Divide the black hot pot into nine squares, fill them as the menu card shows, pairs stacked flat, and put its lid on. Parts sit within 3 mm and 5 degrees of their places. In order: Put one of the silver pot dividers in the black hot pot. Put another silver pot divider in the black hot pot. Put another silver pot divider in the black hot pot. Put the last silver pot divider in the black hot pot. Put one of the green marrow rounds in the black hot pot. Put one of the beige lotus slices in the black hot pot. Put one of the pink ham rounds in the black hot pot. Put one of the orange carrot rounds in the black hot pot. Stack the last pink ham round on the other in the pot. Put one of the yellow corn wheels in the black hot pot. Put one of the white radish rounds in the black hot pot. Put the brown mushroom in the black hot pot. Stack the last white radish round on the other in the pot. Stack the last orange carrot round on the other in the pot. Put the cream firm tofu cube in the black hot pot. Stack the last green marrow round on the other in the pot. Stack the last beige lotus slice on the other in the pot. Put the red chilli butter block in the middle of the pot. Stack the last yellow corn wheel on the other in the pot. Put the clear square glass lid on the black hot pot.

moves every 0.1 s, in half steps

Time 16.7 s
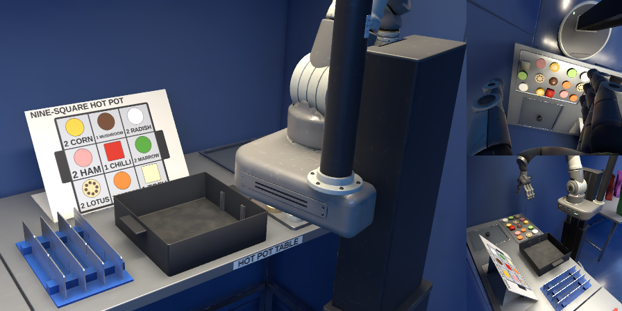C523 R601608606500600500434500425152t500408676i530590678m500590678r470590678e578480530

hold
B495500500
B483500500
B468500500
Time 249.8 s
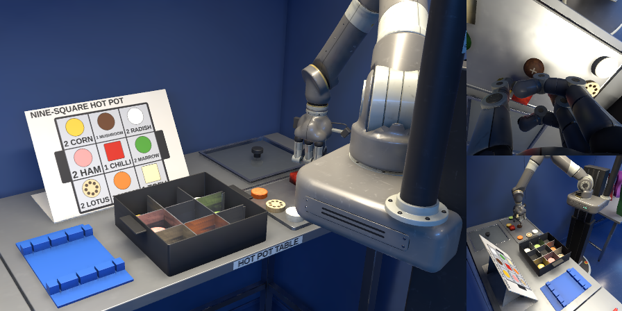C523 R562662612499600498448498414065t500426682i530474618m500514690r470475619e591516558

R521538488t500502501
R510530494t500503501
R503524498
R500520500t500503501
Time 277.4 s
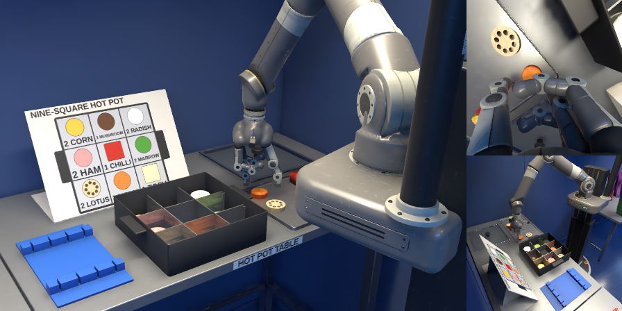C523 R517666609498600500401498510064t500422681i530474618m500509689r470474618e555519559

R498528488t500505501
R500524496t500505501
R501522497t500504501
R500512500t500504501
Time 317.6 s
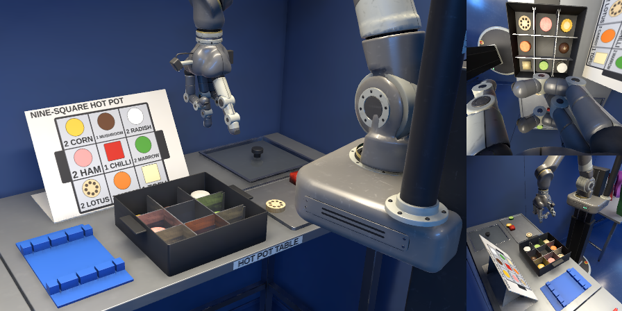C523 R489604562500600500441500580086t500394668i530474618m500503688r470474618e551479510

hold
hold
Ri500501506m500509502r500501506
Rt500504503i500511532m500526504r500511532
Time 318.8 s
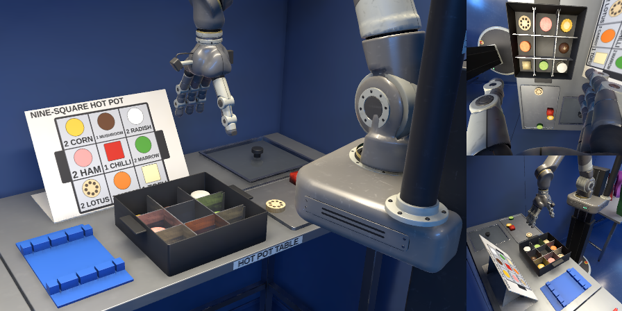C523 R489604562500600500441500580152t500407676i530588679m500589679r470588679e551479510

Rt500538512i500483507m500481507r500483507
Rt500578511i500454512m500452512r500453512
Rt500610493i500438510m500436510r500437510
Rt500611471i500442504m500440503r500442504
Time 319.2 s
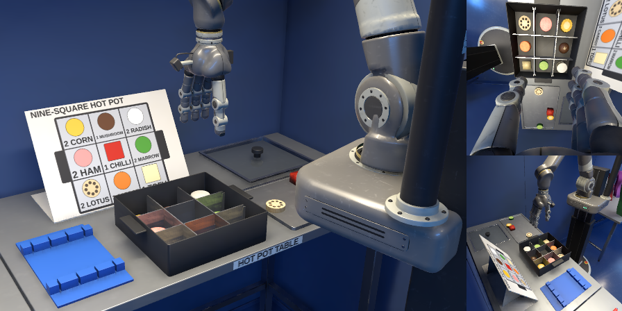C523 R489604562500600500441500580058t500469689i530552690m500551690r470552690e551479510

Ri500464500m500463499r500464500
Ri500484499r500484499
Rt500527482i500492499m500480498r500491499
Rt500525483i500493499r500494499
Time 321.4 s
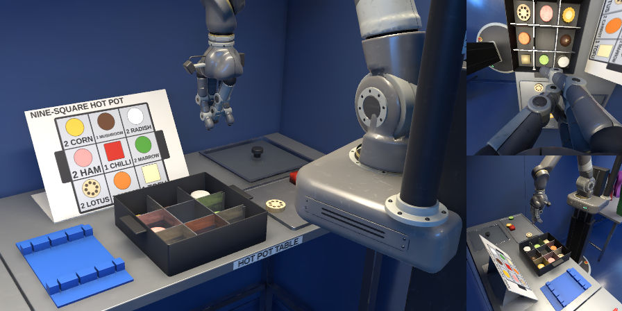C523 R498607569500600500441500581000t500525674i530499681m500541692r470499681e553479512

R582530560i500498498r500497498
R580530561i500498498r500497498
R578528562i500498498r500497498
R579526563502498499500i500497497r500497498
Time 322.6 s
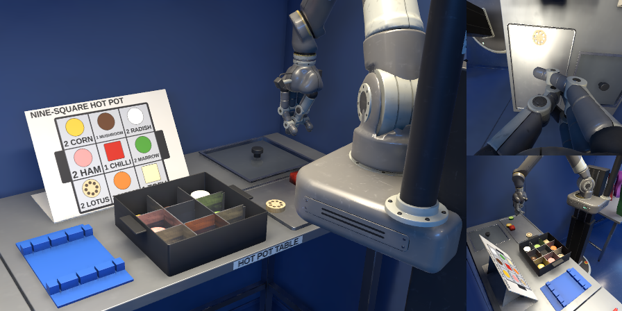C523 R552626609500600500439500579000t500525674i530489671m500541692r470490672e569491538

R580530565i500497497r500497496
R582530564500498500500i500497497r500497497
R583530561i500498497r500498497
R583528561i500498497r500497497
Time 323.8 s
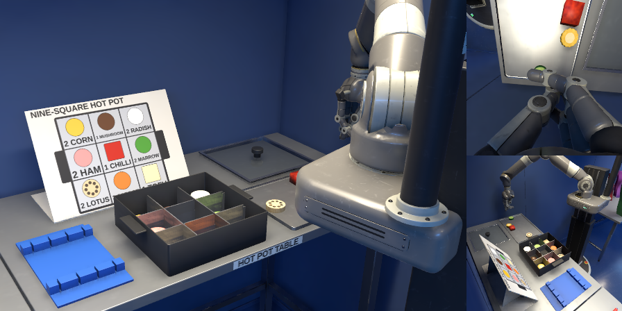C523 R596641642500600499437501578000t500525674i530480660m500541692r470481661e589518560

Ri500498496r500498496
Ri500498496r500498496
Rr500498496
Ri500499496r500498496
Ri500499496r500498496
Ri500499496r500498496
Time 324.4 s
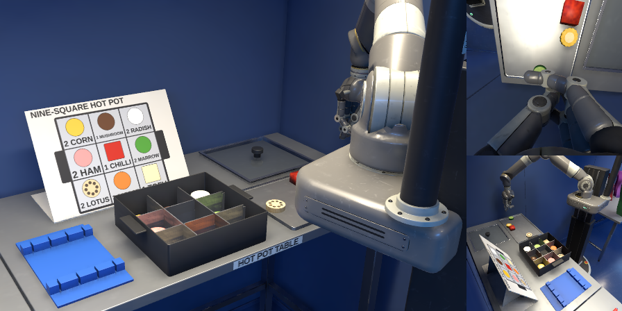C523 R596641643500600500437500578000t500525674i530477651m500541692r470477651e589518560

Ri500499496r500499496
Ri500499496r500499496
Ri500499496r500499496
Rt500489506i500499496r500499496
Ri500499496r500499496
Rt500489505i500499496r500499496
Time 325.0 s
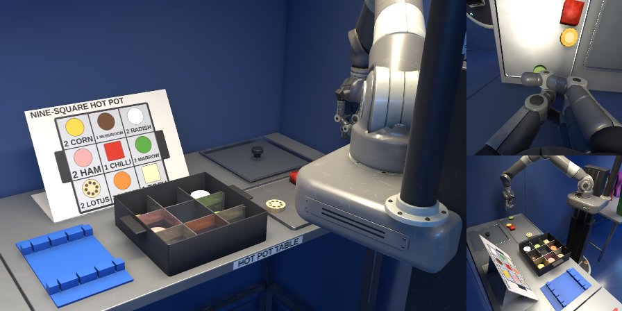C523 R596641643500600500437500578000t500515679i530475644m500532692r470475645e589518560

Rt500488505i500499496r500499496
Rt500486505i500499496r500499496
Rt500485505i500499496r500499496
Rt500486504i500499496r500499496
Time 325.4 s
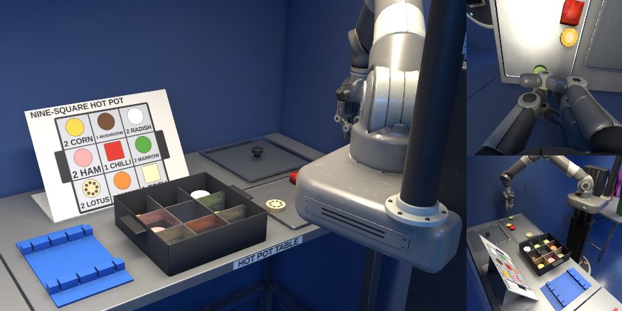C523 R596641643500600500437500578000t500500684i530474639m500520691r470474640e589518560

Rt500486503i500499496r500499496
Rt500486503i500500496r500500496
Rt500485502i500500496r500500496
Rt500483502i500500496r500500496
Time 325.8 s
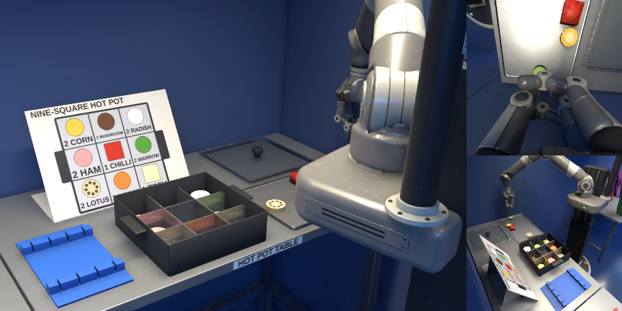C523 R596641643500600500437500578006t500485687i530474634m500514689r470474635e589518560

Rt500482502i500500496r500500496
Rt500480501i500500496r500500496
Rt500479500i500500496r500500496
Rt500479500i500500496r500500496
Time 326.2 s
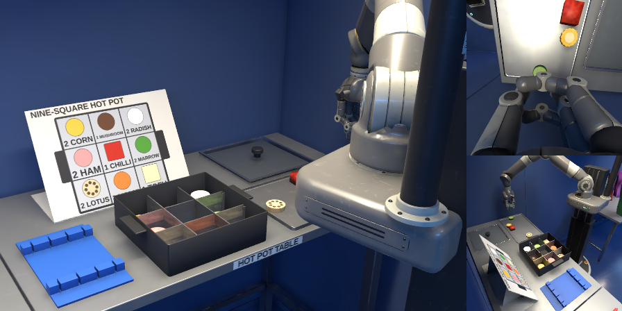C523 R596641643500600500437500578025t500465689i530473630m500514689r470473631e589518560

Rt500479499i500500496r500500496
Rt500479498i500500496r500500496
Rt500479497i500500496r500500496
Rt500497500i500500499r500500499
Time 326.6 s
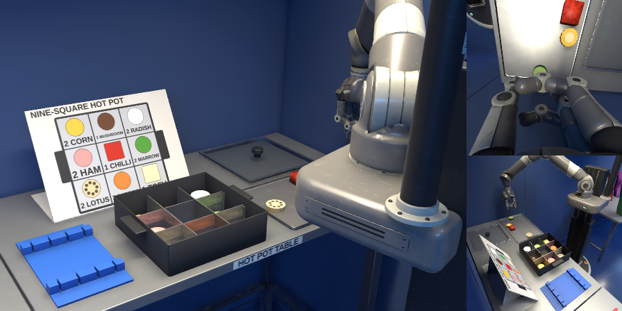C523 R596641643500600500437500578052t500439687i530474625m500514689r470474625e589518560

Rt500497500i500500499r500500499
Rt500497499
Rt500497499
hold
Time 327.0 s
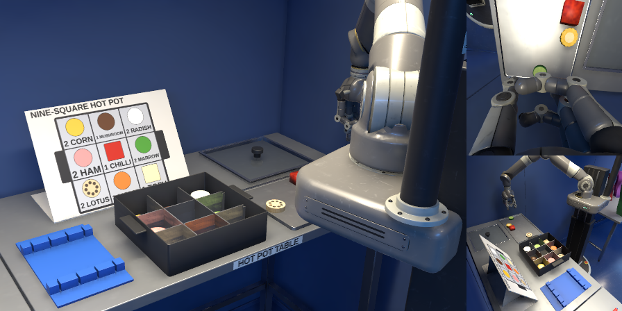C523 R596641643500600500437500578053t500438687i530474624m500514689r470474625e589518560

Rt500497499
hold
R501504502
R505514509t500497499
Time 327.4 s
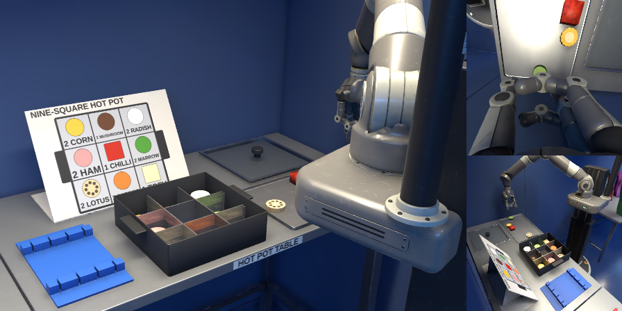C523 R596642643500600500437500578055t500436686i530474624m500514689r470474625e589519560

R512528516501500502500
R518546529
R520552532t500498499
R516540525503500501500t500498499
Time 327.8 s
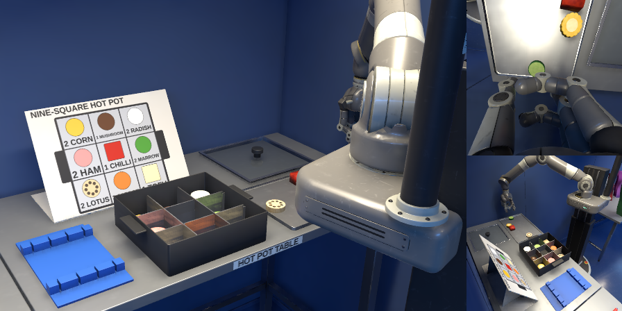C523 R600651649499600500437500578056t500434685i530474624m500514689r470474625e591529565

R511524515t500497499
R506508506t500497499
R501502502t500497499
Rt500497499
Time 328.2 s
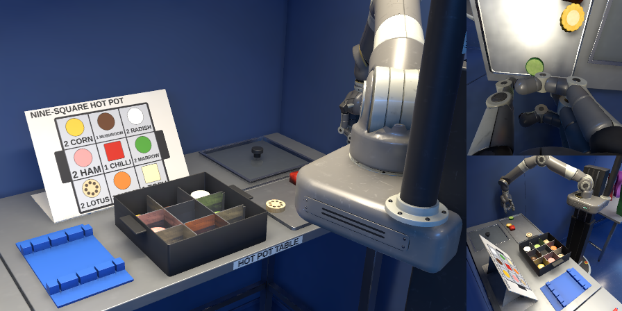C523 R601653650499600501437499578059t500431684i530474624m500514689r470474625e592532566

Rt500497499
Rt500497499
Rt500497499
Rt500497499
Rt500497499
Rt500497499
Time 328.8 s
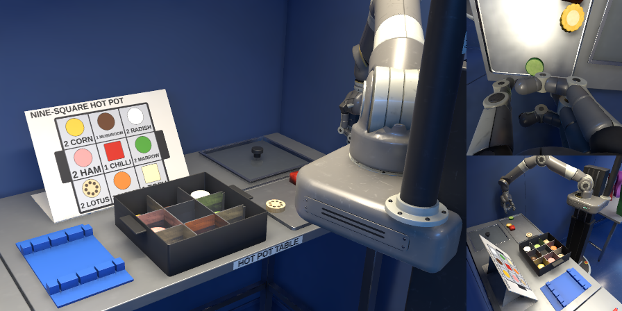C523 R601653650499600501437499578064t500426683i530474624m500514689r470474625e592532566

Rt500497499
Rt500497499
Rt500497499
Rt500497499
Rt500497499
Rt500497499
Rt500497499
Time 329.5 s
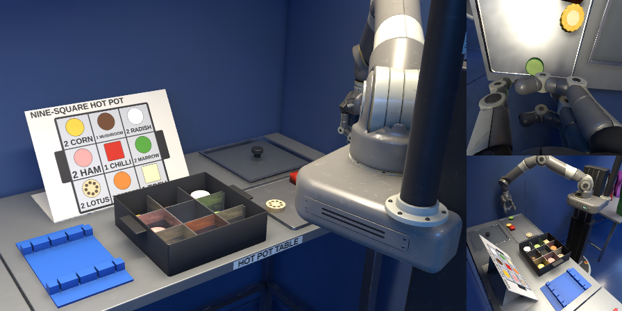C523 R601653650499600501437499578070t500421681i530474624m500514689r470474625e592532566

Rt500497499
Rt500497499
hold
hold
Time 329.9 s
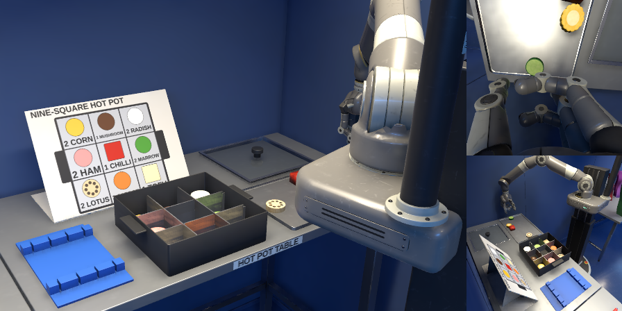C523 R601653650499600501437499578073t500417680i530474624m500514689r470474625e592532566

Rt500499499
Rt500502501
Rt500503501
hold
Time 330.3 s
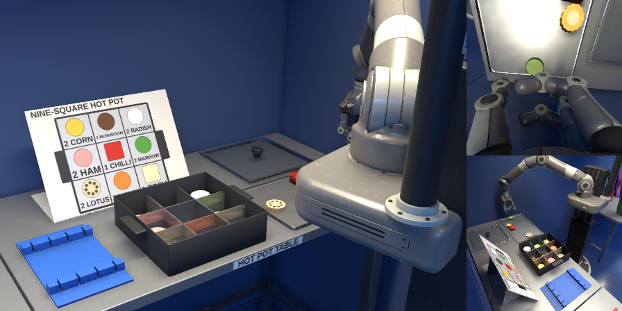C523 R601653650499600501437499578073t500418680i530474624m500514689r470474625e592532566

Rt500503501
Rt500503501
Rt500503501
Rt500503501
Rt500503501
Rt500503501
Rt500503501
Rt500503501
R499502498t500503501
R496516497t500503501
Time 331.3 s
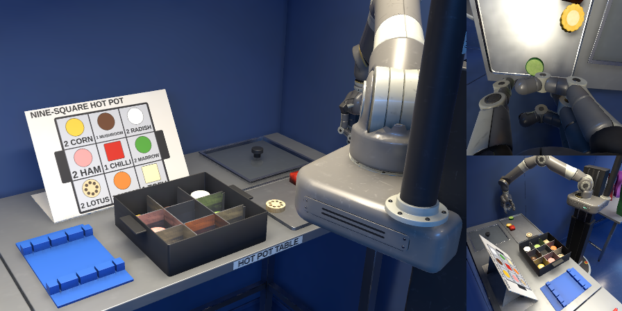C523 R601654650499600501437499578064t500427683i530474624m500514689r470474625e592532566

R493534495t500503501
R492550493t500503501
R491558492t500503501
R493550492t500503501
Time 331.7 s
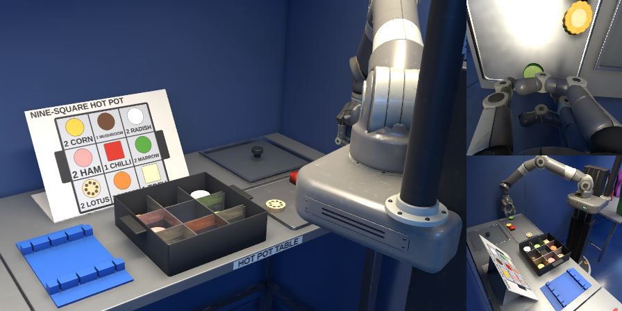C523 R599664649499600501437499578061t500430684i530474624m500514689r470474625e592537568

R496534497t500503501
R497524499t500503501
R499522498t500503501
R499514498t500503501
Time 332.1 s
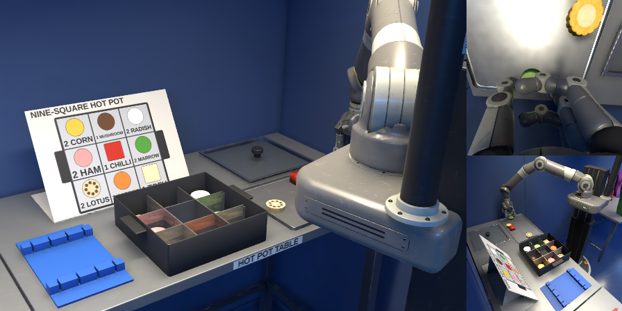C523 R598670648499600501437499578058t500433685i530474624m500514689r470474625e592541570

R500504500t500503501
Rt500503501
Rt500503501
Rt500505501i500500499r500500499
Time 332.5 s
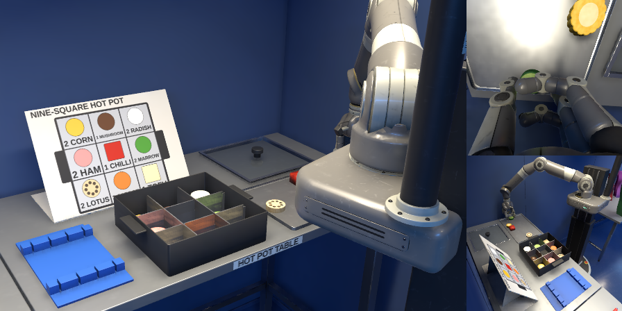C523 R598671648499600501437499578055t500436686i530474624m500514689r470474625e592541570

Rt500505501
Rt500505501
Rt500505501i500500499r500500499
Rt500505501
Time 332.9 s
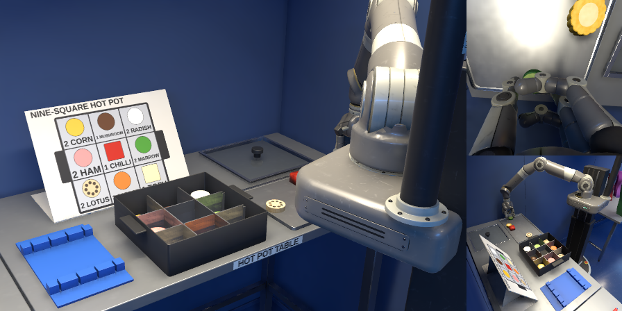C523 R598671648499600501437499578050t500441687i530474623m500514689r470474624e592541570

Rt500506501
Ri500500499r500500499
Rm500498499
Rt500502500
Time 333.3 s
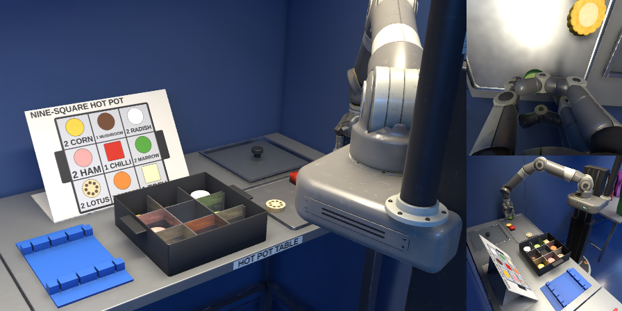C523 R598671648499600501437499578048t500444688i530474622m500515690r470474623e592541570

Ri500500499r500500499
hold
hold
R499482498
R499460498
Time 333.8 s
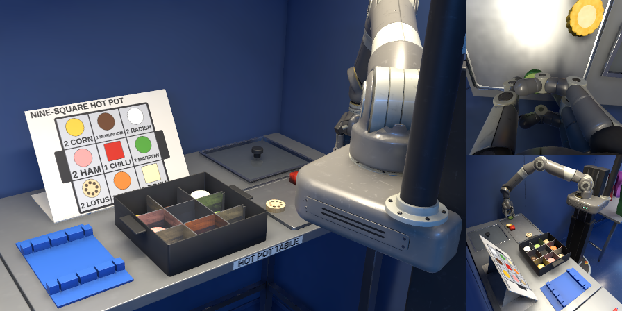C523 R598668648499600501437499578049t500444687i530474622m500516689r470474623e592540569

R500436500499496498500
R497420499499492498500
R485412490498486501500
R471416477498484501500
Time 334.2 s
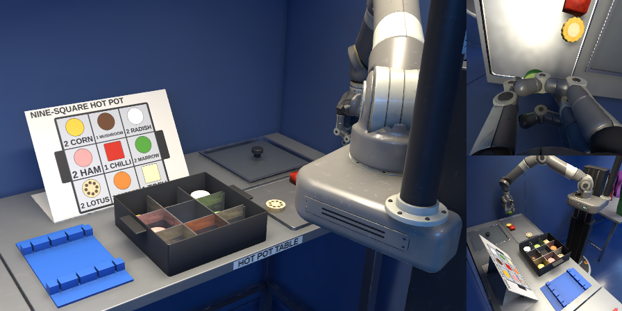C523 R596651647499600501431499573049t500444687i530474622m500516689r470474623e591529565

R447442459497484499500
R423472445499482498500e474440471
R415496438499484498500
R415502438498486501500
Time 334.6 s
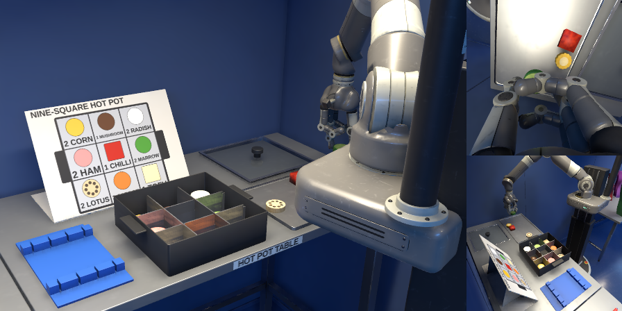C523 R580646635500600501423499564049t500444687i530474622m500516689r470474623e585515559

R416502440498486501500
R417498441497486499500
R416496437497486499500
R417498434500486500500
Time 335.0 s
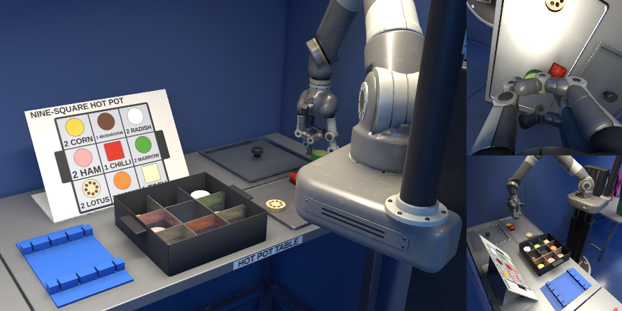C523 R561645621500600500416500555049t500444687i530474622m500516689r470474623e577507554

R415496435500486500500
R415494438497486499500
R415496438497486499500
R416500437498486501500
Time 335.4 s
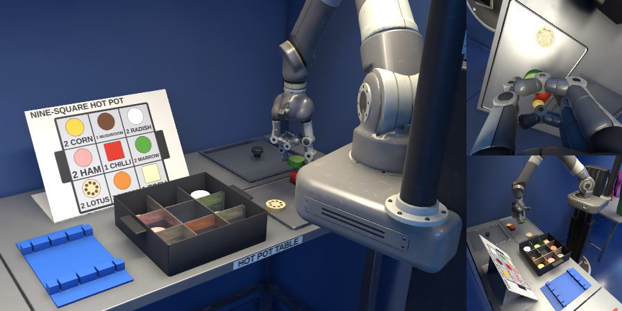C523 R542645607501600500411501545049t500444687i530474622m500516689r470474623e567501548

R415500438498484501500
R415500438500484500500
R416500440500486500500
R417500439497486499500
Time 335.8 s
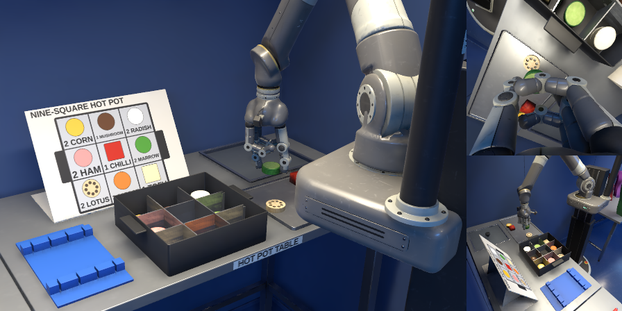C523 R524645594501600500406501535049t500444687i530474622m500516689r470474623e558498543

R419498438497486499500
R419496438500486500500
R416498437500486500500
R415502435500486500500
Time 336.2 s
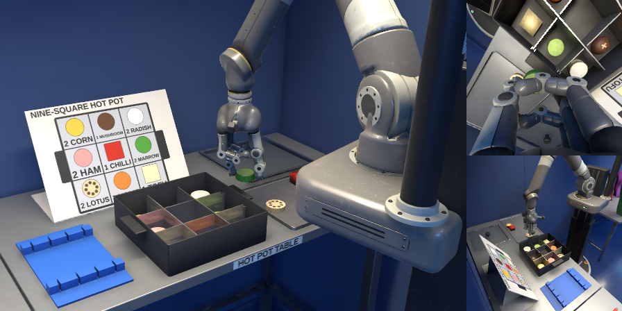C523 R505645580501600500403501525049t500444687i530474622m500516689r470474623e548497538

R416502437500486500500
R424502442500486500500
R447514459500488500500
R470524475498492501500
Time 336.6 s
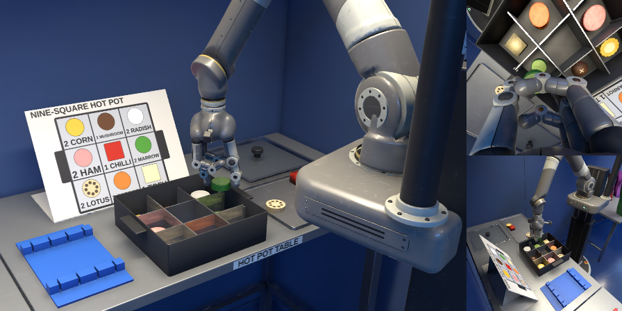C523 R491647569502600500401502515049t500444687i530474622m500516689r470474623e538498534

R488518491498496501500
R497506499
hold
hold
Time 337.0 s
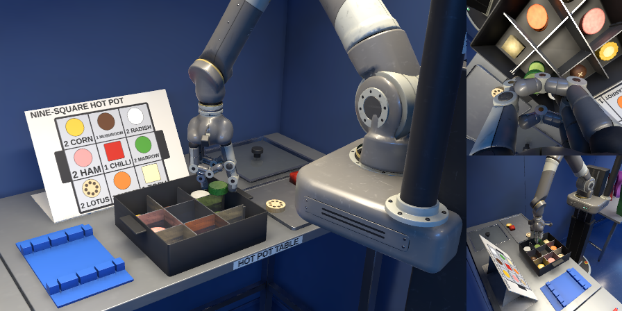C523 R490648569501600500401501514049t500444687i530474622m500516689r470474623e536499535

hold
hold
hold
R500516500
R501536502501500502500
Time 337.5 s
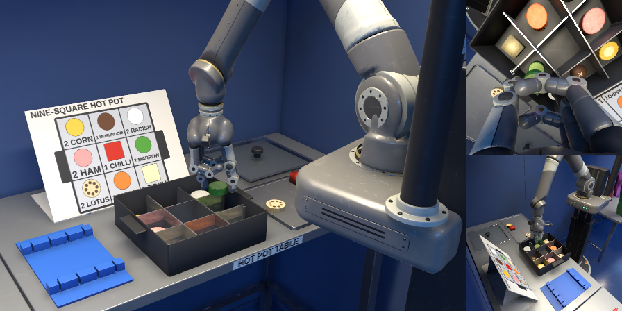C523 R490650569501600500401501514049t500444687i530474622m500516689r470474623e536500536

R501554502
R502562499
R502554499
R501540502
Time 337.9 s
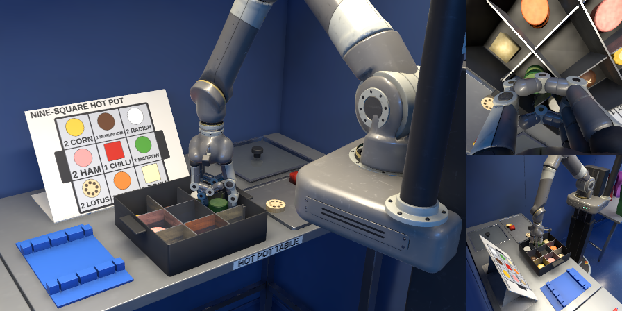C523 R491661569501600500401501514049t500444687i530474622m500516689r470474623e531508541

R500526500
R499518498
hold
R500502500
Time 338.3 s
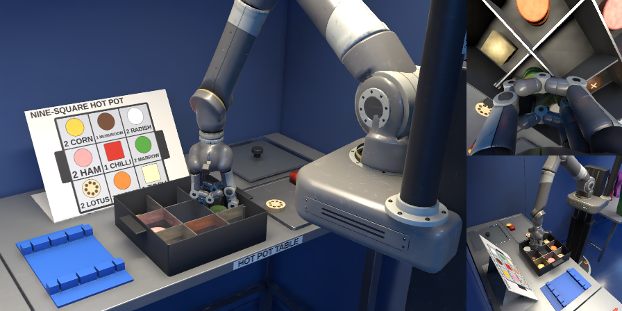C523 R491666569501600500401501514048t500444687i530474622m500515689r470474623e529511542

Ri500500499m500498500r500500499
hold
hold
Rt500497499m500500499
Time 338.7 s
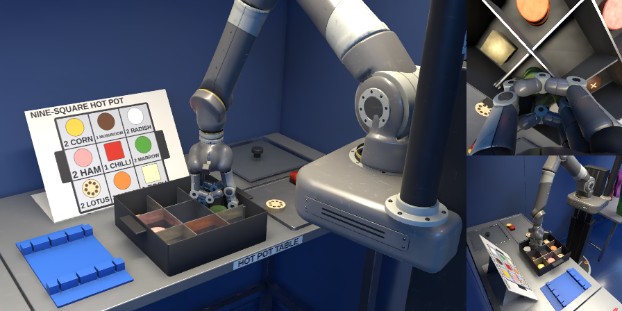C523 R490666569501600500401501514049t500444687i530474621m500516690r470474622e529511542

Ri500500499r500500499
hold
Rt500497499m500501501
Rt500497499
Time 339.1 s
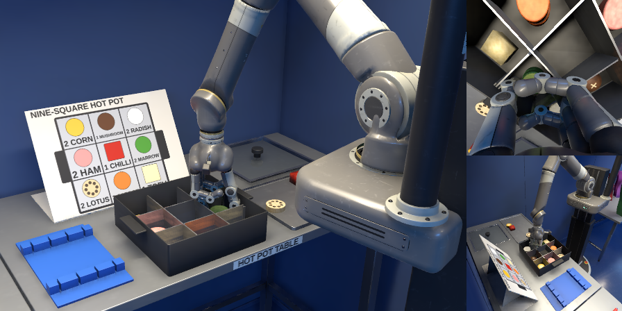C523 R491666569500600500401500514052t500440686i530474620m500515689r470474621e529510542

Rt500496499i500500499r500500499
Rt500495499m500499499
Rt500495499m500499499
Rt500495499
Rr500500499
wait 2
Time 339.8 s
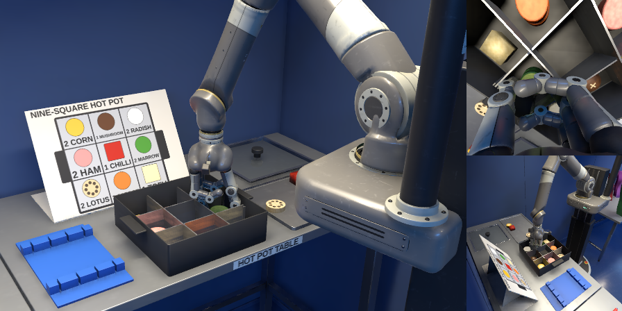C523 R490666569500600500401500514053t500437685i530474620m500513688r470474620e529511542

R500490500t500498499m500501500
R498476501
R497454499t500497499
R500436500500502500500
